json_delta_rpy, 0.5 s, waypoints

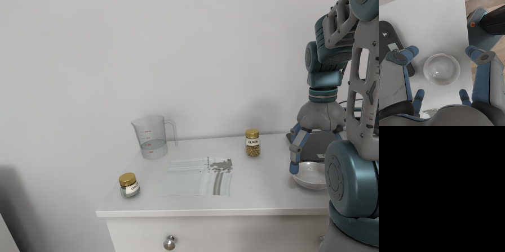R 270 -354 78, 0 0 -100, 26 97 0, 143, tips 0 -81 158, 81 0 158, 0 81 158, -81 0 158. Camera 5 216 418, 77 -53 -35, -60 -79 -13

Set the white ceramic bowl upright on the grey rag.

{"arm": {"position": {"x": 8.5, "y": 3.7, "z": -46.6}, "grip": 0.90, "thumb": {"thumb_x": 0.0, "thumb_y": -0.2, "thumb_z": 0.0}, "index": {"index_x": 0.3, "index_y": 0.0, "index_z": -0.1}, "middle": {"middle_x": 0.0, "middle_y": 0.5, "middle_z": 0.1}, "ring": {"ring_x": -0.5, "ring_y": 0.0, "ring_z": 0.1}}}
